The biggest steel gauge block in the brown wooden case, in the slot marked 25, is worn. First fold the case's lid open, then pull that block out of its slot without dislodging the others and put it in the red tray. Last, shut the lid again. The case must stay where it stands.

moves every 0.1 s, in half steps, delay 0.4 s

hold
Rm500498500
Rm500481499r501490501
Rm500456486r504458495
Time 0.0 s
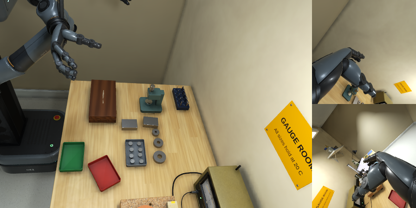C547 R473602377591515462461506408096t517487622i529606624m506607625r482607621e381657395 L484609502565509424426482435096t517513622i529394624m506393625r482393621e370654555

Ri500499500m500445464r505437468
Rm500459457r504449449
Rm500482469r501477454
hold
Rm500499494r500500492
Rm500500496
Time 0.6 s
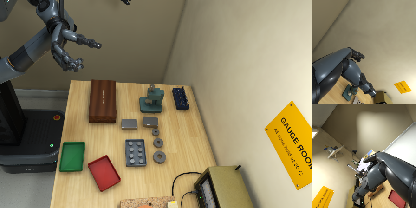C547 R473602377591515462461506408075t517487622i529605624m506553600r487551603e381657395 L484609502565509424426482435096t517513622i529394624m506393625r482393621e370654555

R497516507494494502500m500500497
R495540518486488504500
R491558523478482507500
R489568527475478509500e400470453
R489572531473476510500
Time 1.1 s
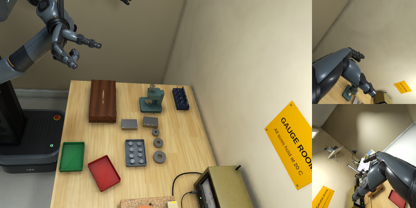C547 R473603377592515463461506408071t517487622i529605624m506544576r487540567e381657395 L484609502565509424426482435096t517513622i529394624m506393625r482393621e370654555

R492574532472476509500
R494576530472474509500
R492576532473474510500e449452452
R489574531473474510500e465454454
R491570530473476510500e478460459
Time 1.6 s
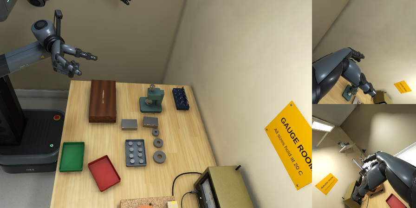C547 R471619385596515476479483404071t517487622i529605624m506544575r487540567e359651386 L484609502565509424426483435096t517513622i529394624m506393625r482393621e370654555

R491568530473476510500e489464462
R492566532472476509500
R492564532472474509500
R494558530473474510500
R493556529472476511500
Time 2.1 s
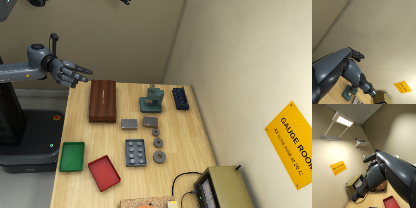C547 R469639394598520494503458409071t517487622i529605624m506544575r487540567e347640375 L484609502565509424426483435096t517513622i529394624m506393625r482393621e370654555

R493554529473476510500
R494550530473476510500
R492548532473474510500
R492546532472474509500
R494544530471476510500
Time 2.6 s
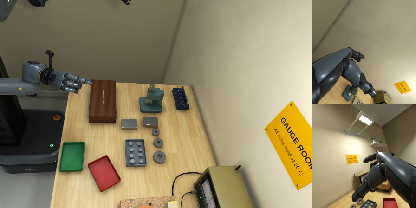C547 R466656403595530509527437427071t517487622i529605624m506544575r487540567e348633367 L484609502565509424426482435096t517513622i529394624m506393625r482393621e370654555

R494542530472476511500
R492538532473474510500
R493538529473476510500
R494536530473476510500
R494536530473474510500
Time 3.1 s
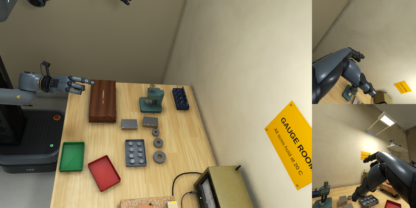C547 R465669411588542521547425454071t517487622i529605624m506544575r487540567e353629361 L484609502565509424426482435096t517513622i529394624m506393625r482393621e370654555

R492536532473474510500
R494538535472476509500
R494542538472476509500
R492548546473476510500
R491558559473476510500
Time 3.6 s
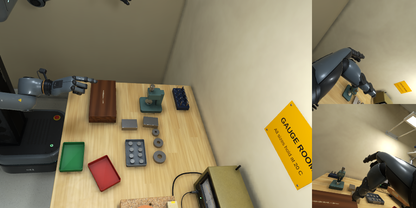C547 R462680420578556528561422486071t517487622i529605624m506544575r487540567e359626357 L484609502565509424426482435096t517513622i529394624m506393625r482393621e370654555

R492558560477480508500
R493552552483484507500
R494534535489490505500
R498514516
hold
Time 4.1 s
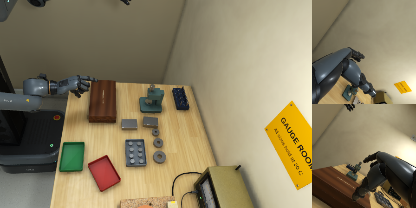C547 R460694433567569527567428520071t517487622i529605624m506544575r487540567e366629357 L484609502565509424426482435096t517513622i529394624m506393625r482393621e370654555

hold
R502502499
R514516503502498499500
R529530507502498496500
R537530509501500494500
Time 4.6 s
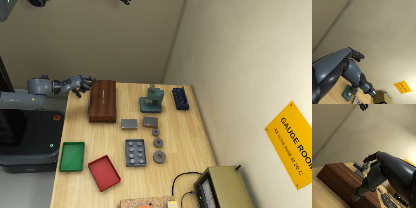C547 R459700439563573526567432528071t517487622i529605624m506544575r487540567e369634361 L484609502565509424426482435096t517513622i529394624m506393625r482393621e370654555

R536522507
R527510504
R516502502
R507500500
R507500500
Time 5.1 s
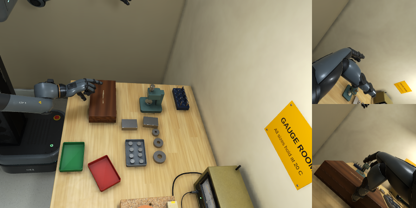C547 R466706441565571527565429528071t517487622i529605624m506544575r487540567e374637364 L484609502565509424426482435096t517513622i529394624m506393625r482393621e370654555

hold
hold
hold
R503500501
hold
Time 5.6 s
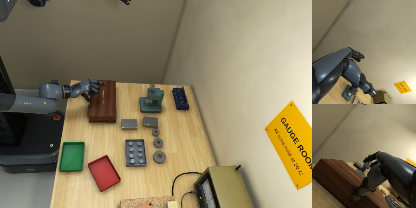C547 R469707441565571527565430528071t517486622i529605624m506544575r487540567e377639365 L484609502565509424426482435096t517513622i529394624m506393625r482393621e370654555

R503496501
R503492501t500502501
R506486501500500500500
R506480501499500503500t500504501
R508470502498500504500
R514462503498500504500t499505502
R521456503498500504500t499505502e486496497
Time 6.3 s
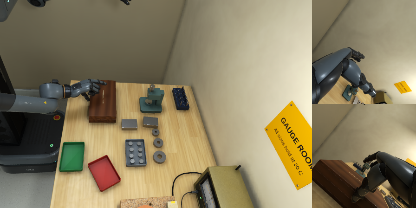C547 R470706441565571527566430528073t517485621i529605624m506544575r487540567e377639365 L484609502565509424426482435096t517513622i529394624m506393625r482393621e370654555

R527456504499498506500e485502503
R533456507497500507500t499507502e488510510
R540456507496500505500e489520519
R546458508496500505500t499508503e487532535
R550462508498500504500e498532537
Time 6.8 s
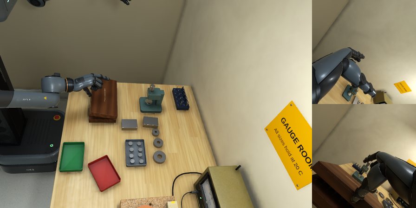C547 R474695442561575526569434529073t517484621i529605624m506544575r487540567e373638364 L484609502565509424426483435096t517513622i529394624m506393625r482393621e370654555

R554466510498500504500t498509503e539508508
R557470510496500505500
R561476510496500505500t499509503
R563482509496500505500
R563488509496500505500
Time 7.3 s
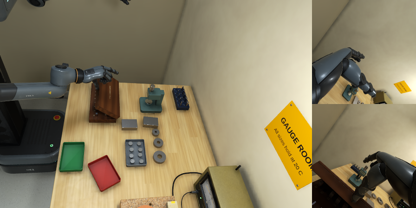C547 R483685443556579524573439530073t517485621i529605624m506544575r487540567e371643370 L483609502565509424426483435096t517513622i529394624m506393625r482393621e370654555

R564494510498500504500t500503500
R564500510498500504500t501500500
R563508509496502505500t502498499
R550510508498502504500t502496499
R535508506499500503500t502494498
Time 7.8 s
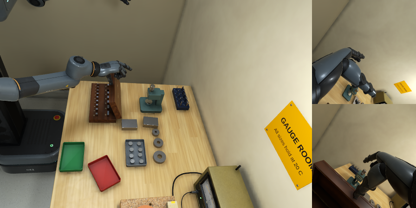C547 R498678446550584522577445533065t515493624i529605624m506544575r487540567e393635364 L483609502565509424426483435096t517513622i529394624m506393625r482393621e370654555

R519496504499500503500t503492498e525486502
R509486503t503492498
R504486499t501495499
R500494500500500500500t499499500
hold
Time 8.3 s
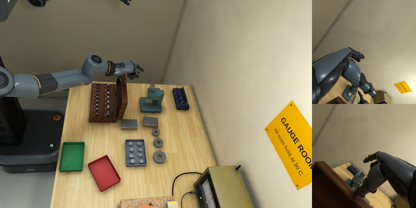C547 R511678448546586520579450534065t516493623i529605624m506544575r487540567e407632367 L484609502565509424426482435096t517513622i529394624m506393625r482393621e370654555

hold
R484490482503504505500t500503501i499492501
R465484458509508511500t500508502i499487502
R451494436514512515500t500511502i499485501
R446510425518516520500t500510501i499487500
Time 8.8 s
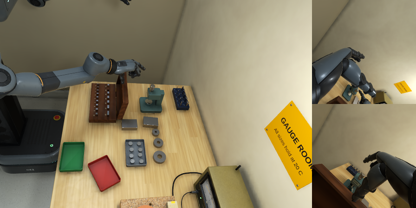C547 R512676448546587520580450534071t517486622i529605624m506544575r487540567e410629367 L484609502565509424426482435096t517513622i529394624m506393625r482393621e370654555

R447518420519518521500t500511500i499489500e441464457
R447518420519518521500t500510500i499488500
R448520421519518521500t500511500i499488500
R451524425519518521500t500511500i499488500
R457528435519518521500t500510500i500495500
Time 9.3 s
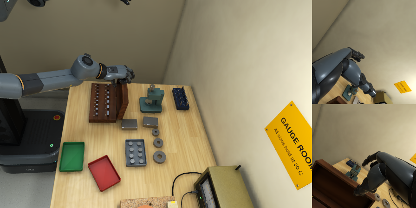C547 R501675434537589526588458520050t517499624i527586625m506544575r487540567e400624358 L484609502564509424426483435096t517513622i529394624m506393625r482393621e370654555

R466534448519518521500t500509500i500495500
R476542460520518523500t500508500
R485550474520518523500t500501500i500498500
R495556489519516521500t500508498i499489497m500500498r500500499
R502560499519518521500t500502500i500499500m500500499r500501500
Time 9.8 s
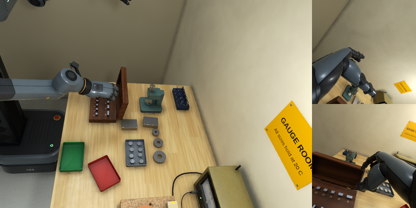C547 R487682414525590537597474498026t517515624i526571625m506544575r487540567e384615350 L484609502565509424426483435096t517513622i529394624m506393625r482393621e370654555

R506562506519518521500t500504499i500498499
R507560507517516522500t500513497i499491497m500500498r500500498
R505552508515514519500t500501500i500501500m500500501r500499500
R504538507510512512500t500498501i501506502
R502522503504506507500r500500501
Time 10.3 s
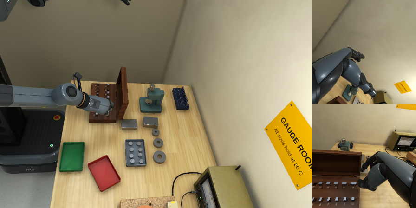C547 R485696411514585551598497479015t517523623i525564624m506544574r487540567e383618351 L484609502565509424426482435096t517513622i529394624m506393625r482393621e370654555

R500506500501502502500
hold
hold
R503510515e509508506
R507524529e514524517
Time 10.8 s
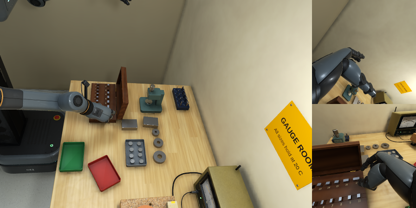C547 R486707412509581558595511470015t517524623i525568625m506544575r487540567e388623354 L484609502565509424426482435096t517513622i529394624m506393625r482393621e370654555

R507536533
R508542531
R505538518
R502530506
R499520498
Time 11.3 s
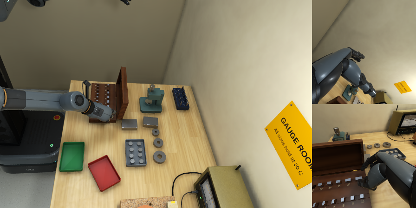C547 R487710416509581558595511470015t517524623i525568625m506544575r487540567e390626356 L484609502565509424426482435096t517513622i529394624m506393625r482393621e370654555

R497512499
hold
hold
R499506498
hold
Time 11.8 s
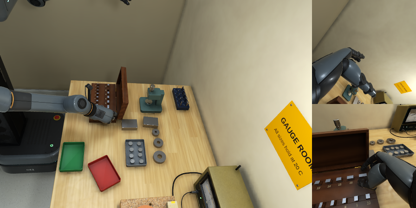C547 R488718419509581558595511470015t517524624i525568625m506544575r487540567e390634362 L484609502565509424426482435096t517513622i529394624m506393625r482393621e370654555

Rt500504500i500497500
R497502499t500506500i500495500
R497498499
Rt499505500i499494500
R500498500t499504500i499495500
Rt500504500i500494500
Rt500505500i500494500
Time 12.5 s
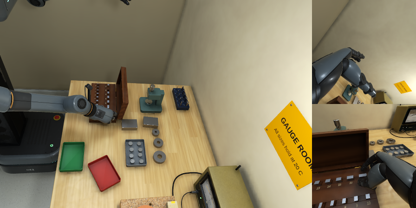C547 R488718419510581558595511470012t517526624i525566625m506544575r487540567e390634363 L484609502565509424426482435096t517513622i529394624m506393625r482393621e370654555

Rt500505500i499494500
Rt500505500i500494500
Rt500503499i500496498
Rt501507497i500492496m500500498r500500498
R502498499t501511496i499489495m500500497r500500497
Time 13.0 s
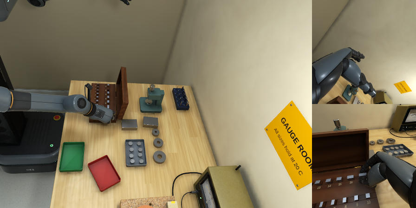C547 R487718419509581558595511469001t517533624i524557625m506544575r487540567e390634362 L484609502565509424426482435096t517513622i529394624m506393625r482393621e370654555

R502492499t502513496i499489495m500500497r500500497
R500486500t502510497i499491497m500500497r500500497
R499482498t503509498i500493497m500500497r500500497
R500474500t503507498i500494498m500500497r500500497
R500466500t503505499i500496498m500500497r500500497
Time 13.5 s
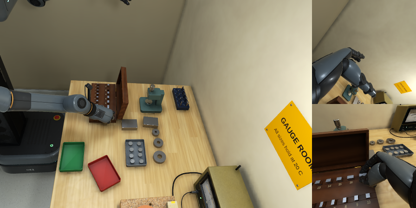C547 R487718419509581558595511470000t516534623i524554625m506544573r487540565e390634362 L484609502565509424426482435096t517513622i529394624m506393625r482393621e370654555

R500460500m500500497r500501498
R500462500t502506499i499494498m500500497
R500474500t502507498i500493498r500501499
Rt502509497i499491497m500501498r500501498
Rt502510497i499490496m500501498
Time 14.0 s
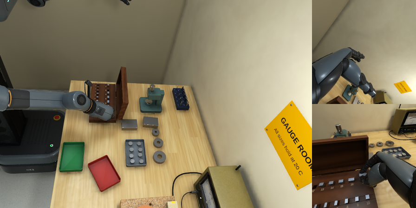C547 R487712419509581558595511469000t516535623i524555625m506544568r487540560e390630359 L484609502565509424426482435096t517513622i529394624m506393625r482393621e370654555

Rt502511496i499489495r500501498
R501496497
R501482480
R502468456500502500500t504511497
R502468430500510500500
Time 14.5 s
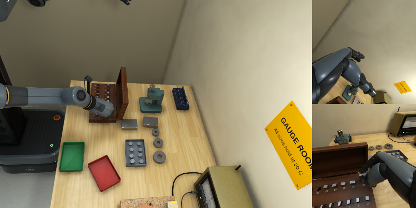C547 R487706419509581558595511469000t516535623i524554625m506545565r487542558e391626357 L484609502565509424426482435096t517513622i529394624m506393625r482393621e370654555

R503476410500520500500e475462476
R503486402500526500500
R504496397500528500500
R504500397500530500500
R504500397500532500500
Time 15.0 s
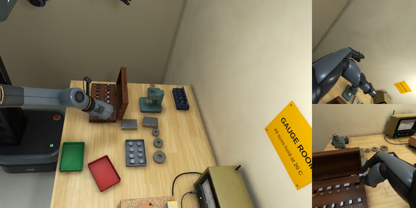C547 R488701410511581558594511466000t516535623i524554624m506545564r486543556e389619353 L484609502565509424426482435096t517513622i529394624m506393625r482393621e370654555

R504500400500532500500
R504502400500530500500
R504504397498530501500e488502500
R505508399498530501500e494504502
R505524406500524500500e501518509
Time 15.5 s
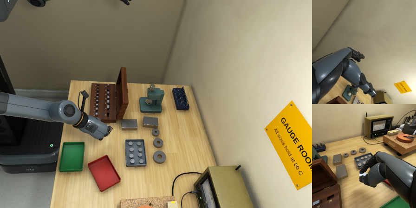C547 R489699382526581553581511443000t516535623i524554624m506545564r486543556e380616350 L484609502565509424426482435096t517513622i529394624m506393625r482393621e370654555

R504540418499518498500t504510497i499491497m500500499e507530514
R504546440t504509497i499492497e514534517
R504542462t504510497i499490496
R501524483t503511496i499489495
R499508496
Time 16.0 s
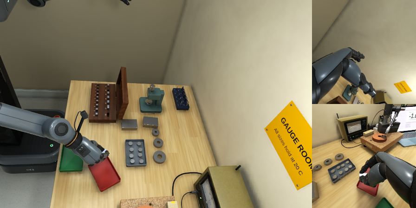C547 R491702355538581545564512424000t516535623i524554624m506545564r486543556e378618350 L484609502565509424426482435096t517513622i529394624m506393625r482393621e370654555

Rt503510497i499491496
R498498501500502500500t503506499i499495499
Rt503505499i499496499m500500502r500500501
R500500500m500499502r500500502
R500502500i499494498m500499503
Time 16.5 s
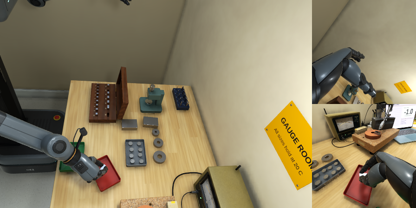C547 R492710345541581543561511421000t516535623i524554624m506545563r486543556e380623354 L484609502565509424426482435096t517513622i529394624m506393625r482393621e370654555

R500518500t502505499r500499502
R500532500
R500534500
R500528500
R501520502
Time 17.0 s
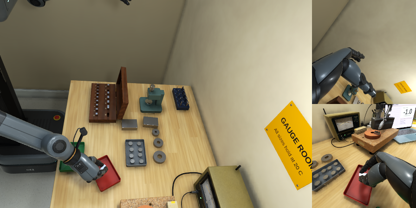C547 R491711345541581543560511421000t517535623i524555625m506544566r487542558e381625355 L484609502565509424426482435096t517513622i529394624m506393625r482393621e370654555

R498512501
hold
R499502498
R500502500
hold
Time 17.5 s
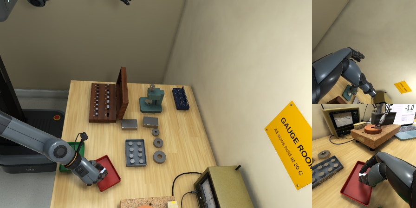C547 R492718345541581543560512421000t518535624i524555625m506544566r487542559e382630358 L484609502565509424426482435096t517513622i529394624m506393625r482393621e370654555

Rt500504499i499496499
Rt500501500i500499500
Rt500499500i500501500
Rt500499500
Rt500498500i500502500
Rt500497500i500502500
